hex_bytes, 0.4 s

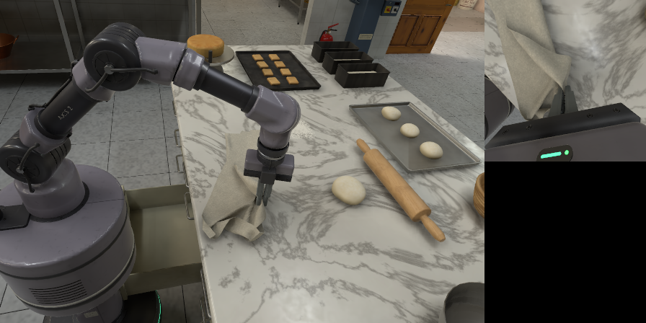R 105 597 547, 0 100 0, 99 0 -11, 4. Camera 1533, 6 65 76, 100 -9 0

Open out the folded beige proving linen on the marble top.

8338D954C800800800F28
